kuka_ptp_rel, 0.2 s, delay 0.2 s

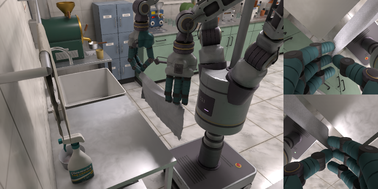R joints -53 19 -54 118 -6 51 50, 541 -208 1183, 0 0 -100, 70 -71 0, 0, tips 0 -10 231, 37 4 233, 0 17 236, -37 2 233. L joints 11 14 22 118 -31 56 74, 542 199 1182, 1 1 -100, -71 -71 -1, 0, tips 0 18 230, 37 -4 232, 0 -9 235, -37 0 233. Torso joints 177. Camera 1034 856 1695, -36 -78 -52, -91 42 0

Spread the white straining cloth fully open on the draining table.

R: PTP_REL {A1 3.27, A2 2.73, A3 2.11, A4 2.68, A5 1.88, A6 -5.48, A7 -2.20}
R: GRIP(0.2)
L: PTP_REL {A1 0.40, A2 2.57, A3 -1.20, A4 2.72, A5 -3.68, A6 -4.63, A7 3.01}
